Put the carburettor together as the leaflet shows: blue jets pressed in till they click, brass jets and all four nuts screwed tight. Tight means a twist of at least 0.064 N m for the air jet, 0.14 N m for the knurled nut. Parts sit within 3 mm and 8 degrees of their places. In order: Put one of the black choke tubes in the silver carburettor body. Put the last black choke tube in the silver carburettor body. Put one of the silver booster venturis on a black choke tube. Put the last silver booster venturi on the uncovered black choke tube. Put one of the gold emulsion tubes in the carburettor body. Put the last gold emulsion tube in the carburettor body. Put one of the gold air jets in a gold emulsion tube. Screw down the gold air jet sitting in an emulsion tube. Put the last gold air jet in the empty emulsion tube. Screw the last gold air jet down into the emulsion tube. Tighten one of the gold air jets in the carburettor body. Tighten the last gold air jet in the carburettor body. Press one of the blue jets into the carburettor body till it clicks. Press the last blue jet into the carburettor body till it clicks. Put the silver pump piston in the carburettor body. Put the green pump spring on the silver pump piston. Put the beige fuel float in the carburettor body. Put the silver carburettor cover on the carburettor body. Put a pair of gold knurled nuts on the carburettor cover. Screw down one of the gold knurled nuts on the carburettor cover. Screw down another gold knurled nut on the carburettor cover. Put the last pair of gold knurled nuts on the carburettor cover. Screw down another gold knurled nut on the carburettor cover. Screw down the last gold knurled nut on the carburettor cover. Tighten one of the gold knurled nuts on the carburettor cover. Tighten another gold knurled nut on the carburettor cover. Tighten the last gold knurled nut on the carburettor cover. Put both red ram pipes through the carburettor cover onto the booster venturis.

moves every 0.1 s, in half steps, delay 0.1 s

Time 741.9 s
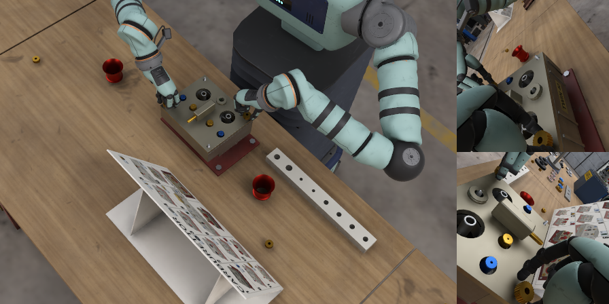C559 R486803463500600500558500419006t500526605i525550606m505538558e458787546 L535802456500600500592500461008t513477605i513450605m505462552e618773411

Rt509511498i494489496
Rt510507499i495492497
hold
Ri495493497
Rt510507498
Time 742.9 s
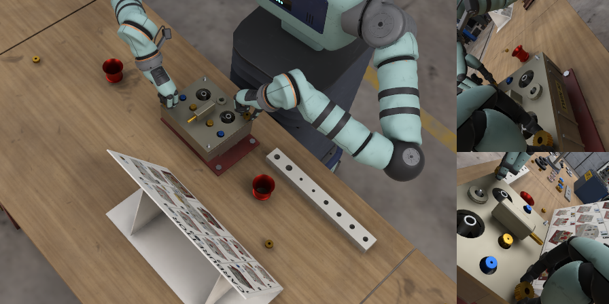C559 R486803463500600500558500419007t509525604i516551605m505538558e458787546 L535802456500600500592500461008t513477605i513450605m505462552e618773411

Rt504499499i498501500
Rt503496499i498504500
Rt501496500i498505500
Rt497497500i503503500
Rt490500500i508500500
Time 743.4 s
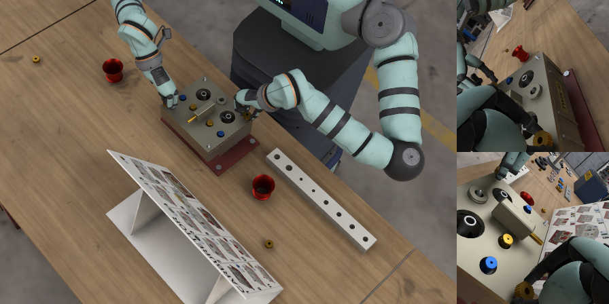C559 R486803463500600500558500419012t514521604i513555605m505538558e458787546 L535802456500600500592500461008t513477605i513450605m505462552e618773411

Rt487504500i512496500
Rt488506500i510494500
Rt496508500i505493499
Rt504510499i498490498
Rt509512499i494488497
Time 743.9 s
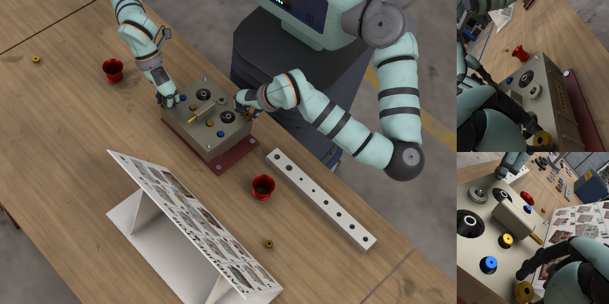C559 R486803463500600500558500419004t500527604i525549605m505538558e458787546 L535802456500600500592500461008t513477605i513450605m505462552e618773411

Rt510507499i495491497
R502498502i495493497
hold
Rt509507498i495493497
Rt510508498i495493497
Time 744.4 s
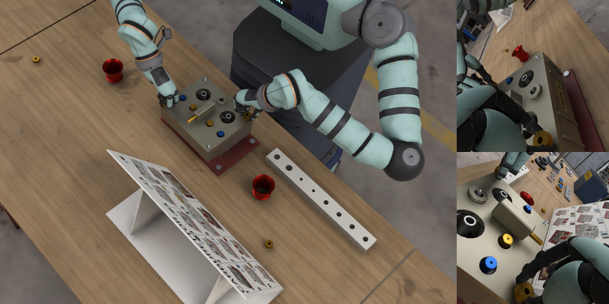C559 R486803463500600500558500419002t504528604i521547605m505538558e458787546 L535802456500600500592500461008t513477605i513450605m505462552e618773411

Rt511508497i495493497
Rt511509497i496492497
Ri497491497
Rt508511497
Rt504500500i498501500
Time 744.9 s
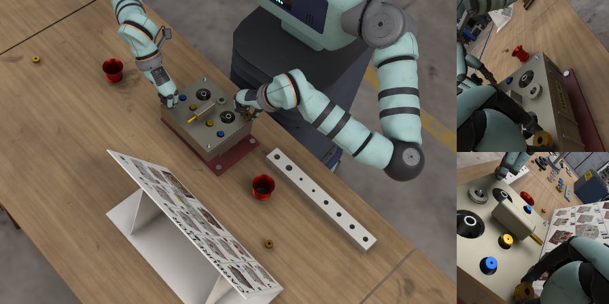C559 R486803462500600500558500419007t510525604i515551606m505538558e458787546 L535802456500600500592500461008t513477605i513450605m505462552e618773411

Rt503498500i498503500
Rt503496499i499505499
Rt499497499i501504499
Rt493499500i506501500
Rt488503500i511497500
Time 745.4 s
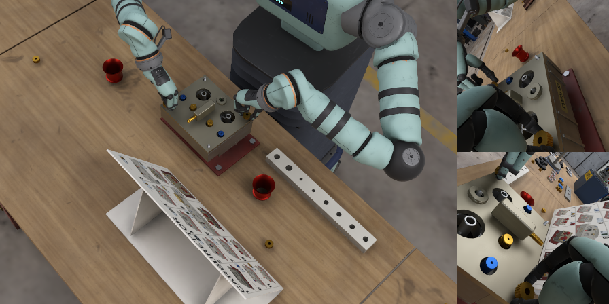C559 R486803463500600500558500419013t513521604i514555605m505538558e458787546 L535802456500600500592500461008t513477605i513450605m505462552e618773411

Rt487506500i511494500
Rt493507500i507493500
Rt500509500i500492499
Rt507511499i495489497
Rt509511498i494489496
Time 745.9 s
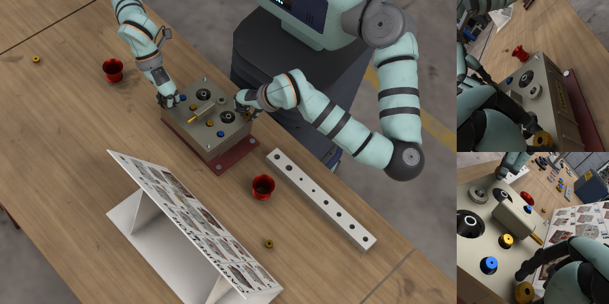C559 R486803463500600500558500419001t501528604i524547605m505538558e458787546 L535802456500600500592500461008t513477605i513450605m505462552e618773411

Rt509507499i495493498
Rt509506499
Rt510506498i496493497 Lt502489497i501508498
Rt510507498i496493497
Rt510508497i495493496
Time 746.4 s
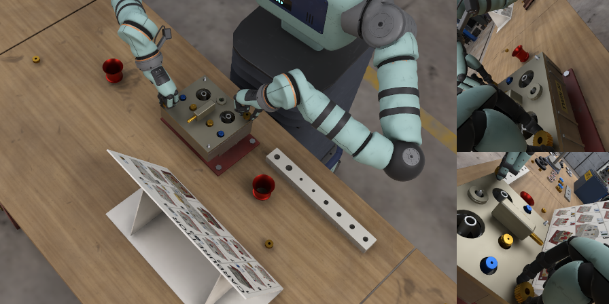C559 R486803463500600500558500419003t504527604i521548606m505538558e458787546 L535802456500600500592500461008t513477605i513450606m505462552e618773411

Rt510509497
Rt510510497i496491497
Rt509511497
Ri499490497
Rt504499500i499502500
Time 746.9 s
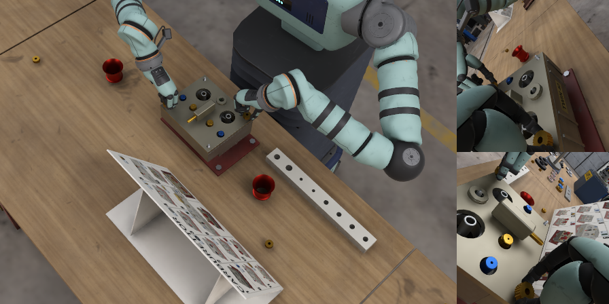C559 R486803463500600500558500419007t511525604i514551606m505538558e458787546 L535802456500600500592500460008t513477605i513450606m505462552e618773411

Rt503496499i499505499
Rt501496499
R500498502t495498499i504503499
Rt489501500i509499500
Rt487505500i512495500
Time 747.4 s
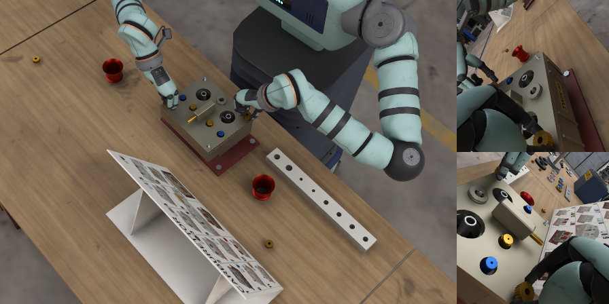C559 R486803463500600500558500419013t511521604i515556605m505538558e458787546 L535802456500600500592500460008t513477605i513450606m505462552e618773411

Rt490507500i509493500
Rt498508500i503492499
Rt505510499i497490498
Rt509511499i494489497
Rt509507500i495492498
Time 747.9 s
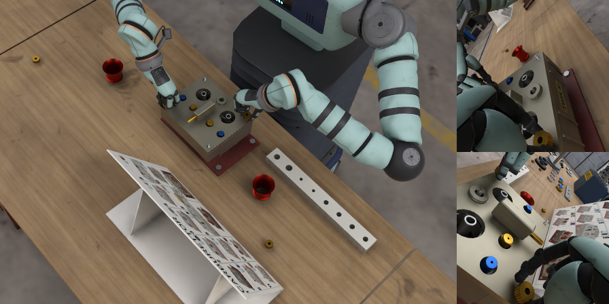C559 R486803463500600500558500419001t502529604i524546605m505538558e458787546 L535802456500600500592500460008t513477605i513450606m505462552e618773411

Rt509507499
Ri495493497
Rt509507498
Rt510508497i495493496
Rt510509497i495492496
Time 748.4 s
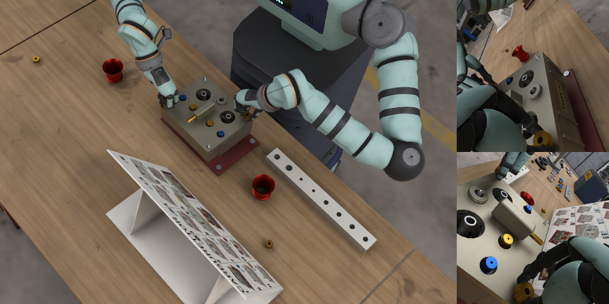C559 R486803463500600500558500419004t505527604i520549605m505538558e458787546 L535802456500600500592500460008t513477605i513450606m505462552e618773411

Rt511509497
Rt510510497i497491497
hold
Rt504500500i498501500
Rt503497500i498504500
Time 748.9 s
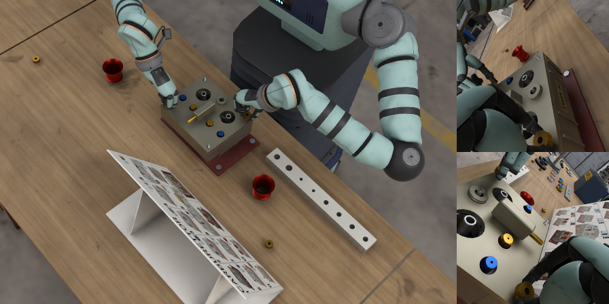C559 R486803463500600500558500419008t512524604i514552606m505538558e458787546 L535802456500600500592500460008t513477605i513450606m505462552e618773411

Rt502496500i499505500
Rt498497499i502503499
Rt492500500i508500500
Rt487504500i511496500
Rt488506500i511494500
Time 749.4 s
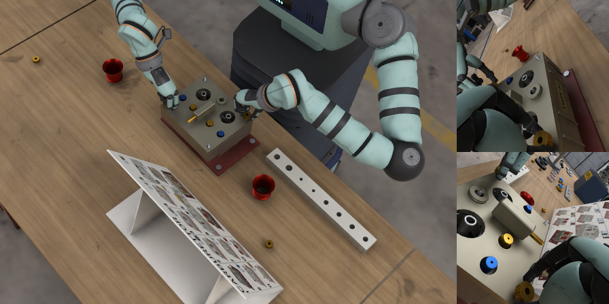C559 R486803463500600500558500419012t506522604i520555606m505538558e458787546 L535802456500600500592500460008t513477605i513450606m505462552e618773411

Rt494507499i505493499
Rt502509499i498491498
Rt508511499i494489497
Rt510508500
Ri496493498
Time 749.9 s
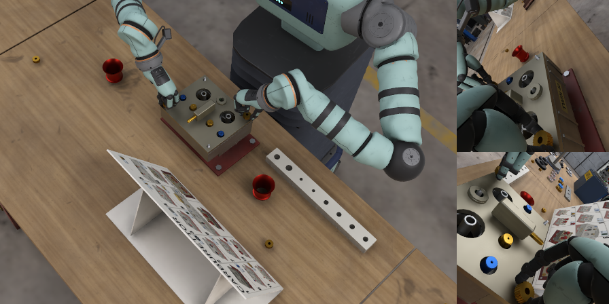C559 R486803463500600500558500419001t503529604i523547605m505538558e458787546 L535802456500600500592500460008t513477605i513450606m505462552e618773411

Rt509507499 Lt500489497
Rt509507498i495493497
Rt510507497
Rt511508497i495493496
Ri496492496
Rt510510497i496491497
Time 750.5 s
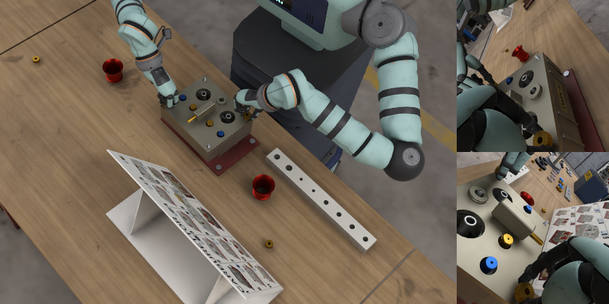C559 R486803463500600500558500419005t507526604i518550605m505538558e458787546 L535802456500600500592500461008t513477605i513450606m505462552e618773411

hold
Rt505500500i498501500
Rt504498500i499503500
Rt503496499i499505499
Rt500497499i500503499
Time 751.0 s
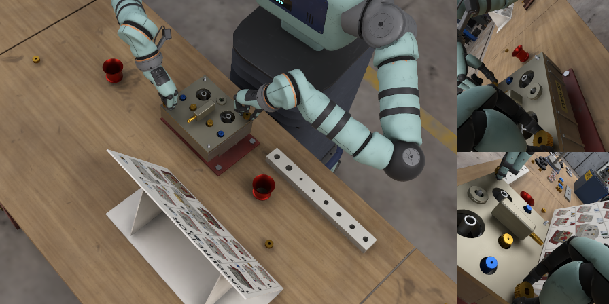C559 R486803463500600500558500419010t513523605i513553606m505538558e458787546 L535802456500600500592500461008t513477605i513450606m505462552e618773411

Rt494498500i505502500
Rt488502500i510498500
Rt487505500i512495500
Rt491507500i508493500
Rt499509500i501492499
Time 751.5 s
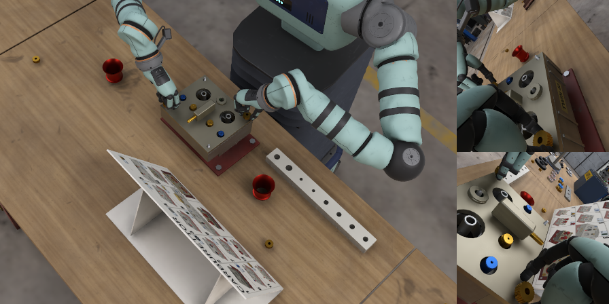C559 R486803463500600500558500419009t502523604i524553605m505538558e458787546 L535802456500600500592500461008t513477605i513450606m505462552e618773411

Rt506511499i496489498
Rt509511499i494489497
Rt509507499i495493498
Rt509506499
Rt509507498
